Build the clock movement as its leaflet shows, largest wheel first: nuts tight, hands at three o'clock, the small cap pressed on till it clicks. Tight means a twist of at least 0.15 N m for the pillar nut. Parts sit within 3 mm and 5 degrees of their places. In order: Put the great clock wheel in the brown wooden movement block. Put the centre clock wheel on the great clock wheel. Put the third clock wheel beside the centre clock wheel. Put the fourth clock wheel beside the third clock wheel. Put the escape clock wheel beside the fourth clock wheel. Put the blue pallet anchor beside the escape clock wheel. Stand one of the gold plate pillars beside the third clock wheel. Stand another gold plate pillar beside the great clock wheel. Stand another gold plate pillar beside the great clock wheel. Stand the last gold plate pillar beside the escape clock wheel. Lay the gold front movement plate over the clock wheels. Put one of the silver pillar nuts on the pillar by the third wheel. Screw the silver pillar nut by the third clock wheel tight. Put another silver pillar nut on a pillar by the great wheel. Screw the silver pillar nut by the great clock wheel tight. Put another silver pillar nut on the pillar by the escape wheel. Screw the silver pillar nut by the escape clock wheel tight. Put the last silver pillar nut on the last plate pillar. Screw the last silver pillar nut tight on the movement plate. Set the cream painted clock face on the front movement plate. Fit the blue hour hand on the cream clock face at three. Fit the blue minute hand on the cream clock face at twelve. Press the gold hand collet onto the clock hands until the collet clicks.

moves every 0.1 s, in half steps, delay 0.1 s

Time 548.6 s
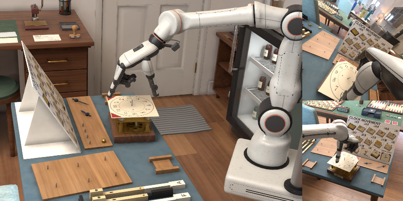C527 R494691638500600494402498479105t520482674i522649676m508567622r485561617l467566629e627614633

Rt498501500m500498493r500500497
R497496503500498500500t499506502i500495502r500500497l501500497
R491492506t499511502i500489502r500500498
R475492515500494500500t500515501
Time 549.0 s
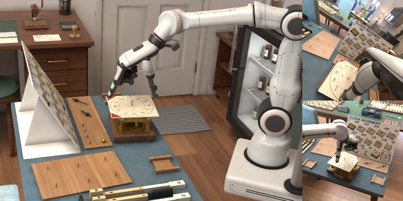C527 R494691638499600494402498479098t522485675i522648676m509562606r486557595l470555586e626614634

R452494524500488500500t500512500i500490500
R433502535500484502500t500509500i500489500
R422508542500480502500t500510500i500489500
R418516545501478504500t500512500i500488500
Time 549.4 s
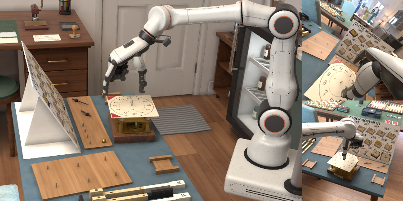C527 R484690643500600495404498471074t522501677i522632678m508562606r486557594l470555585e615615637

R417524546501478504500t500510500i500489500
R420534543501476506500t500510500i500489500
R426542541501476506500t500509498i500488493
R433554537501476506500t500509495i500488487
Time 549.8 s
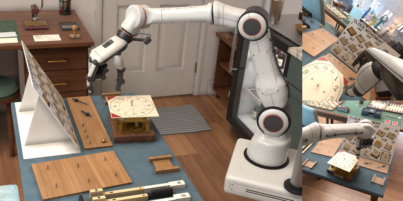C527 R466695652500600496411498454054t522514677i522618678m508562606r486557594l470555585e592622644

R442566531501478506500t500509489i502488480
R457574525501480506500t501509483i502490485
R473574515499484504500t501505488i502490492
R487560507499488504500t501504490i501490498
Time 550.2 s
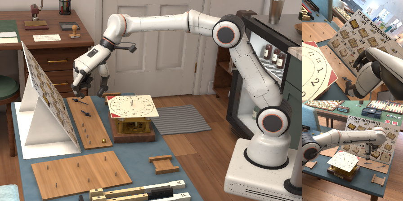C527 R453709659498600497421496439032t522527666i523600658m508562606r486557594l470555585e574633652

R497540503501492504500t501507494i500494499
R500518502t501511496i500496500
R502506501t501510498
Rt500504500i500499500
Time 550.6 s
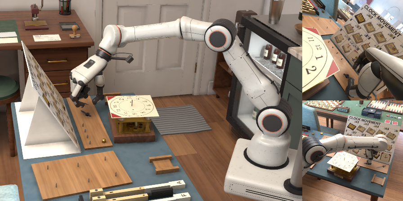C527 R451719660497600497425495434020t524535655i524592656m509561605r486557594l470555585e570637654

Rt500497499i501496499m500500499r500500499l500500499
Rt500498500i500499500m500501500r500501500
Ri500499500r500501500
R500504500500496500500t501505499i500497499m500500499r500500499l500501499
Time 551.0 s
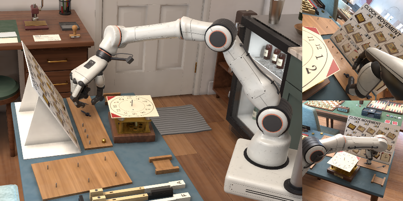C527 R451719660496600497425495434017t524538655i525590656m509561604r486557593l470555584e570636654

R500514500500494500500t501504500i500500499m500500501r500499500l501500500
R500522500500494500500t500504499i500497499m501500500r500500499
R502524500t500501500i500501500m500500501r500500501
R502526500
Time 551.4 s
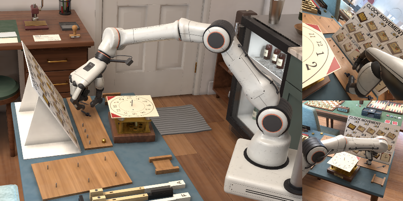C527 R451722660497600496427495432012t524542654i525590656m509561605r486557593l470555584e569638655

R502528500
R502522500
R502516501
R502508501
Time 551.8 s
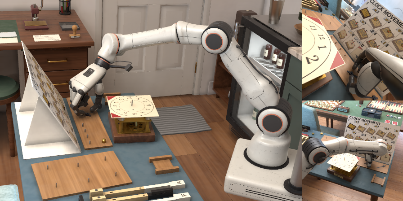C527 R451728660497600496427495431012t524542654i525590656m509561605r486557594l470555584e567639655

hold
R502498500500498502500
Rt500500501
hold
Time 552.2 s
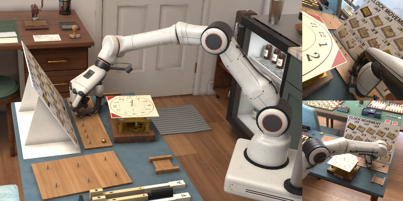C527 R451730660496600497428495431012t524542654i525590656m509561605r486557594l470555584e567640656

hold
hold
R502502500
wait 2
Rt500504500i500496500
Rt500505500
Ri500496500
Ri500495500
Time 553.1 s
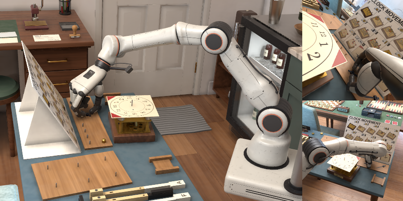C527 R451730660496600497428495431007t524546654i525587656m509561605r486557594l470555584e567640655

Rt500502500
Ri500495500
Rt500503500i500495500
Rt500503500
Rt500499500i500499500
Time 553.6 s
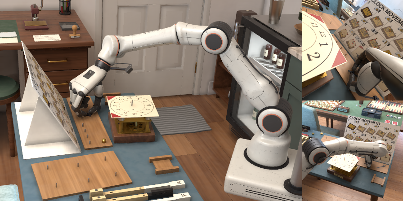C527 R450730660496600497428495431002t524549655i525582657m509561605r486557594l470555584e567640655

Rt501502498i501498498m500501499r500500498l500501499
R502502501t501504498i501495497m500500495r500500496l501500496
R502500501t501506498r500500496
R502496501i501494498m500500495r500500496l501501496
R502494500i500495499m500500496r500500496l501501496
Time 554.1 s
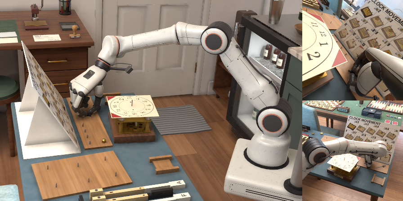C527 R451730660496600497428495431001t525549653i526581656m509561601r486557590l470555581e567640656

R502488500t500502499i500497499m500500496r500500496
R502484500t500502500i500499500m500500496r500501496l500501497
R502480501i500499499m500501496r500501497l500501497
R502482501t500503499i500498499
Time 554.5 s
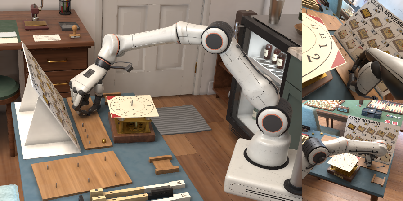C527 R451728660496600497428495431000t525550654i526580656m509562596r486557586l471556577e568639655

R500488500t500503499r499502498l500501499
hold
Rm500500501
Rl500500501
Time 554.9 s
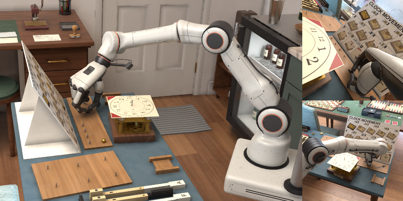C527 R450726660496600497428495431000t525550654i526580656m509563593r486559583l470558575e568639655

R502494501
R504484501500502500500
R506466499500504500500
R511444495502508501500
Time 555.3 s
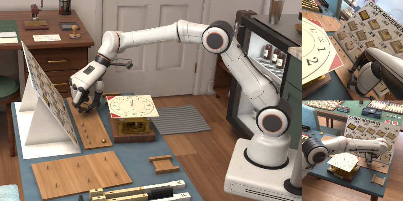C527 R451725660496600497428495431000t525551654i526580656m509562594r486559583l469558576e568638655

R518426491504510501500i500497499l501500500
R533414484504514501500t500504499i500496499m500501499l501500499
R548416478504516501500t500504498i501495498m500501498r500501498l501500498
R563424472506516500500t500505498m500501497r500501497l500501498
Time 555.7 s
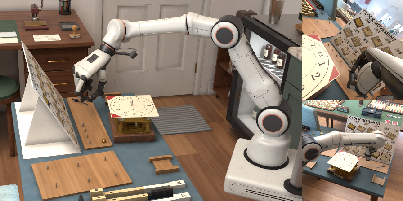C527 R454710659495600499422496437000t525551654i526580657m509563594r486559583l469558576e577631651

R572436468506516500500t501506497i501494497m500501497l500501498
R580450464506516500500r500501498
R585464460506516500500
R590476457506516499500t500507497i501493497m500500499l500500499
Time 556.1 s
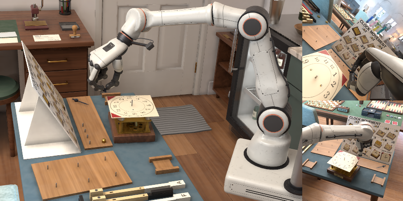C527 R469696652493600504415496448000t525551654i526580657m509564590r486560580l469559573e598619642

R589490459506514499500
R582502463506512499500
R566512469503510497500
R543518481503506497500
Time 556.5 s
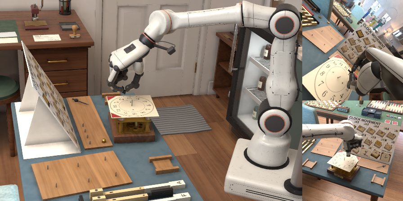C527 R488693643493599509409497458000t524551654i526580657m509564589r486561580l468559572e620615635

R519518493501502498500
hold
Rt501506498i501494497
Rt501504499i501496498
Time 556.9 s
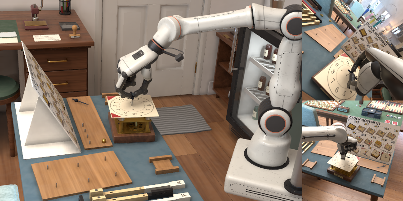C527 R493697641494599511408499460000t524551654i526580657m509564589r486561580l468559572e626614634

Ri501497498m500500501r500500501l501500501
R502500500t500503498m500499503r500500502l501499502
R504502499500502500500
R506506499500504500500m500499503r500499502l501499502
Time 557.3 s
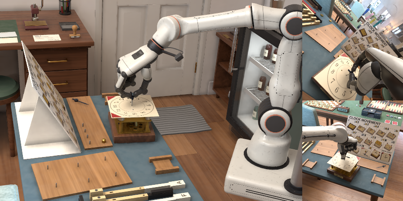C527 R493697641494599510408499460000t525551655i526580657m509564590r486560581l469559573e626614634

R504508499
R502508501
R502508501
R502506501
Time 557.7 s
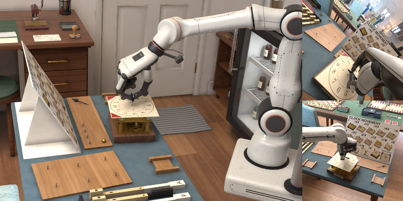C527 R494698641495599511408499462000t525551654i526580657m509563593r486559583l469558575e626614634

hold
hold
R502500500
hold
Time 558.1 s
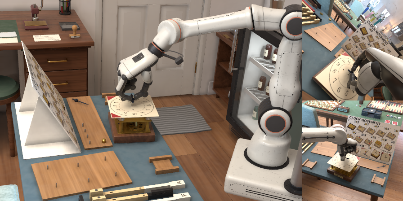C527 R494699641495599511408499462000t524551654i526580657m509563593r486559583l469558575e626614634

R502504501
R502512501500504500500
R502520501500506500500t501503499m500500501l501500501
R502522500t501504499i501495498m500501500l501500500
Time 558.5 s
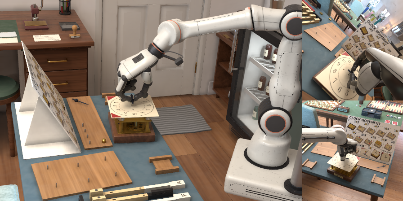C527 R494701641495599511407499463000t524551654i526581657m509563593r486559583l469558575e626614634

R502518500i501494498m500501498r499501499l500501499
Rt501505498i501494497m500501497r499501498l500501498
Rt501506497i501493496m500500497r499501497l500501498
R502500501t501507497r500501498
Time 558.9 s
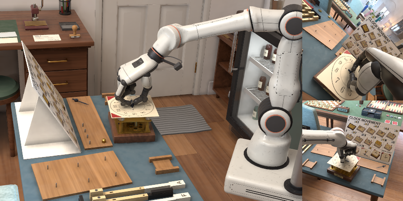C527 R494704641495599511407499464000t524551655i526580657m509564592r485560582l469559574e625614634

Rr500501498
R502498501m500500499l500500499
R502496500
R502496500500498500500
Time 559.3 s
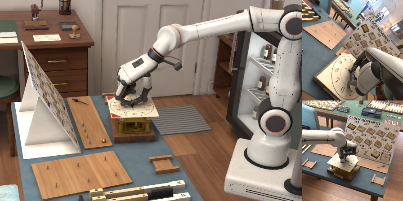C527 R494705641495599511407499464000t524551654i526581657m509564590r486561580l469559573e625614634

R502496500500494500500
R502496500500490500500
R502496500500490500500t502504498i501494497
R502498500500490500500t501504498i500495497
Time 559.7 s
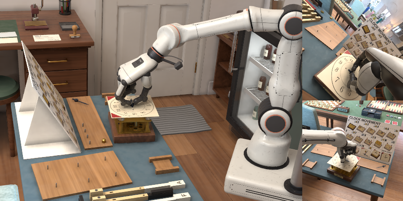C527 R494704641495599511408499460000t524551655i526581657m509564589r486561579l468559572e624614634

R502500500t501503499i500496498
R502502500t501504498i501495498m500500501r500500501l501500501
Rt501505498
Ri501494497
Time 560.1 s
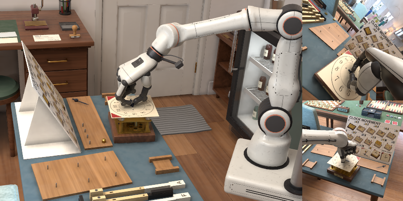C527 R494704641494599510410500456000t524551655i526580657m509564589r486561579l468559572e623614634

Rt501506497m500500499r500500499l501500500
Rt502507497i501493496
Rt501504498i501496498
Rt500501500i500499500m500500501r500500501l500500501
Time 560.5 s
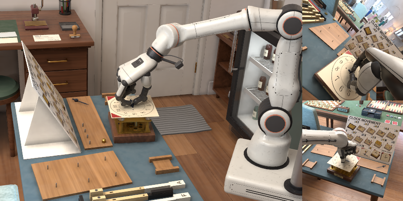C527 R494704641494599510410500456000t524551655i526580657m509564589r486561580l469559573e623614634

Rt500499500i500501500
Rt500498500i500502500
Rt500497500i500503500
Rt500496500i499505500m500499502r500499501l501499501
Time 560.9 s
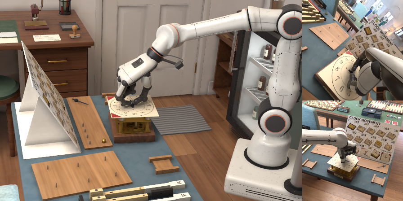C527 R494705640495599510410500456002t524550655i526582657m509564590r486561581l468559574e623614634

Rt500494500i499508500m500499508r500500504l501497504
Ri499506499m500498510r500497508l501499504
Rm500499510r500499506l502497505
Rm500500507r499500505l501499506
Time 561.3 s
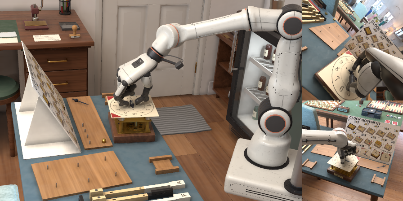C527 R494705640494599510410500456010t524544655i525589657m509562599r486559587l469557577e624614634

Rm500500503r500500503l501499506
Rm500500503r500500503
hold
Rr500499502l500500501
hold
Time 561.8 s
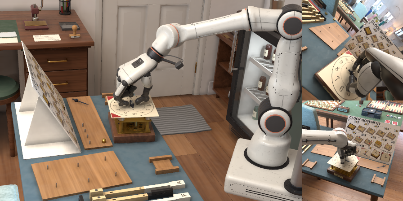C527 R494705640494599510410500457011t524543655i525590656m509561605r486558592l470555584e624614634

hold
R502494501i500501500r500499501
R502488501
R500482502
R497478505
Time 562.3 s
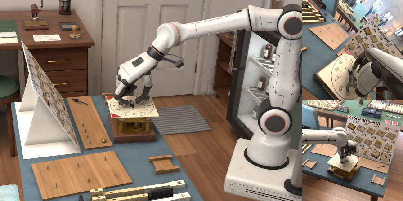C527 R494703641494599510410500456012t524543655i525591657m509561605r486557593l470555584e624614634

R480480517500498502500
R459486535500494502500
R439492552500490502500
R427498562500486502500
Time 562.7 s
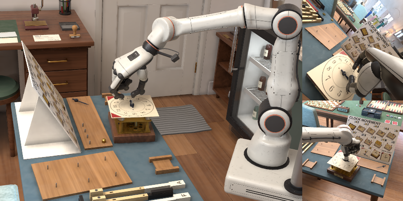C527 R488699646493599511411499454012t524543655i525591657m509561605r486557594l470555584e620615635

R423502564500486502500
R424504566501486504500
R428506565501484506500
R427510564501484506500
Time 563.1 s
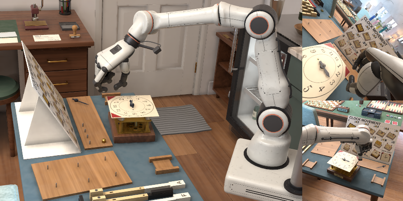C527 R471700660491599510417498444012t524543655i525591657m509561605r486557594l470555584e600618642

R427512562501486506500
R425516564501484506500
R429520563501484506500
R431526561501486506500
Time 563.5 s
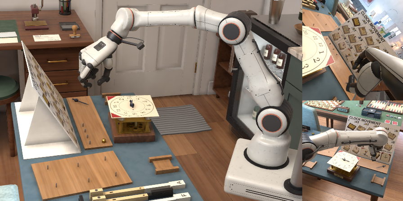C527 R454704674487599510425497434012t524543655i525591657m509561605r486557594l470555585e581628652

R434532556501488506500
R437540555501488504500
R449546544499488504500
R463554532501490506500
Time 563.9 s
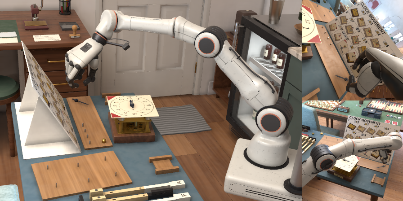C527 R440712686485598509433496426012t524543655i525591657m509561605r486557594l470555585e564646663

R478546520501494504500
R492530508
R499514502
R500504500500500502500
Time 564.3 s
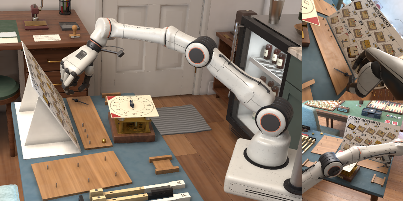C527 R435720689483598508436495423012t524543655i525591657m509561605r486557594l470555585e557658668

hold
hold
R503508497
R503520497500498502500
R501528498
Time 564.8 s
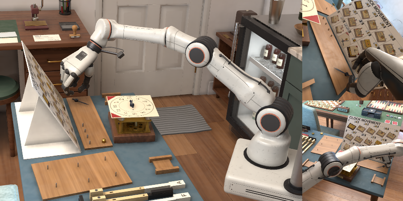C527 R435722689483598508436495423012t524543655i525591657m509561605r486557594l470555584e557658668

R502530500
R502526500
R502520500500500500500
R502510500
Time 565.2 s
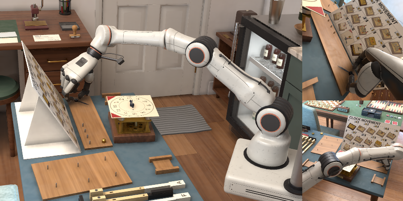C527 R435728689482598508437495423012t524543655i525591657m509561605r486557594l470555585e557658668

Rt501499500
hold
hold
Rt501499501
hold
R502500500
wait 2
Rt500504501i500495500
hold
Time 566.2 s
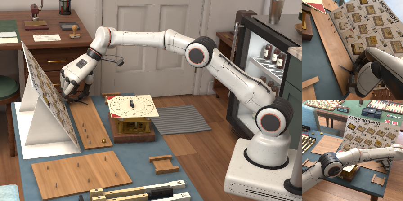C527 R435729689482598508437495423012t524543654i525591656m509561605r486557594l470555585e556659668

R504500499
Rt500503500i500495500
R502500500i501495500
Rt501502500i501495500
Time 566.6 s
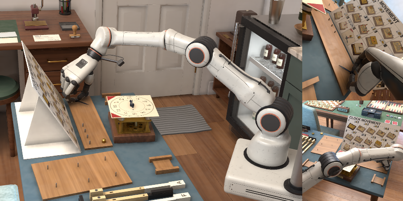C527 R435729689482598508437495423004t524548655i525585657m509561605r486557594l470555585e557658668

Rt500503500i500495500
Rt500499500i499500500
Rt500501499i500498499m499501499r500500499l501500499
R502500501t501502498i501498498m500500496r500501497l501501497
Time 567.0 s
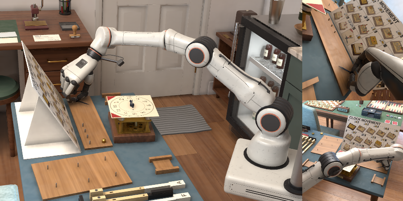C527 R435729689482598508437495423001t524549655i526582657m509561605r486557594l470555585e557658668

Rt501504499i501496499m500500495r500500496l501500496
Rm500500495r500500496l500500496
Rm500500496r500500496l500500497
R502498500m500501497l500501497
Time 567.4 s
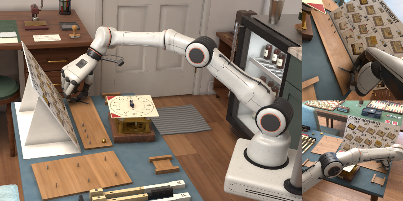C527 R435729689482598508437495423000t524549654i526581656m509562599r486557589l470556580e557658668

Rr500501498
Rm500500498r499502498
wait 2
R502498500
R502494500
